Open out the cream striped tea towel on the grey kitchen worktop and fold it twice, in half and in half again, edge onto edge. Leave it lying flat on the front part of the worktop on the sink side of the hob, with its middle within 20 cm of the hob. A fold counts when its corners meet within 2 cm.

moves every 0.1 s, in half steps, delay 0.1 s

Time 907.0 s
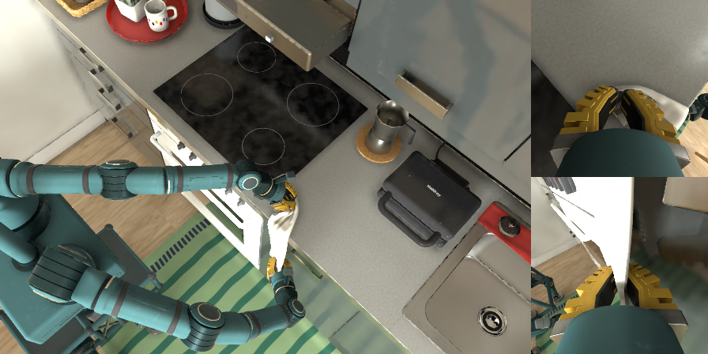C564 R522882357484536592599500517001e468809295 L530829390568573492489500401006e414779383

hold
hold
hold
hold
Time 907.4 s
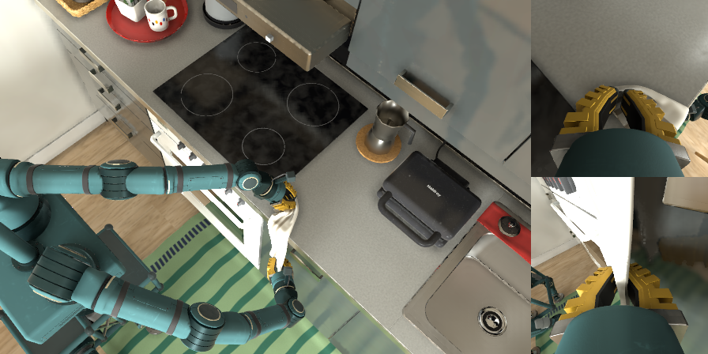C564 R522882357484536592599500517001e468809295 L530829390568573492489500401006e414779383

hold
hold
hold
hold
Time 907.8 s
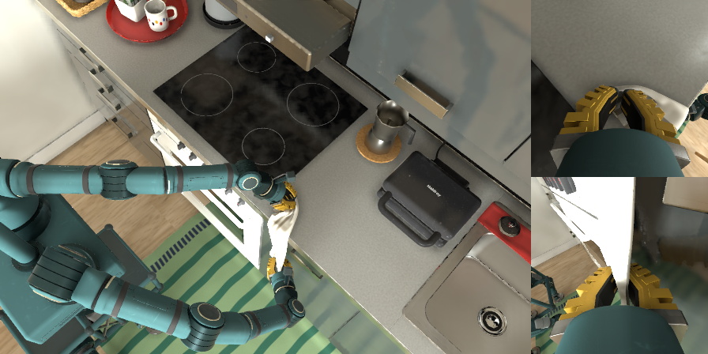C564 R522882357484536592599500517001e468809295 L530829390568573492489500401006e414779383

hold
hold
hold
hold
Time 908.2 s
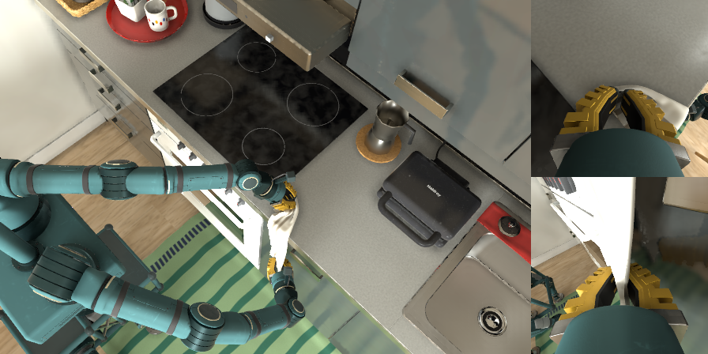C564 R522882357484536592598500517001e468809295 L530829390568573492489500401006e414779383

hold
hold
hold
hold
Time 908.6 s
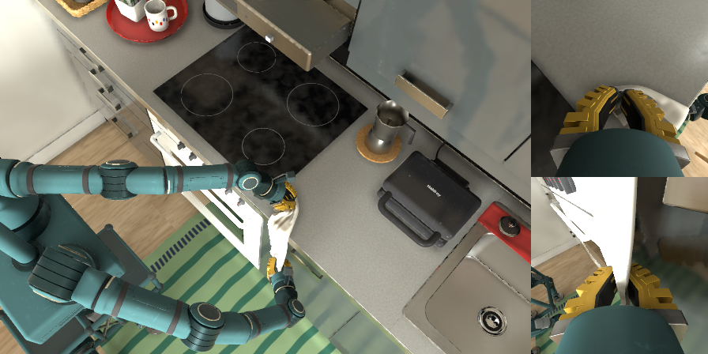C564 R522882357484536592599500517001e468809295 L530829390568573492489500401006e414779383

hold
hold
hold
hold
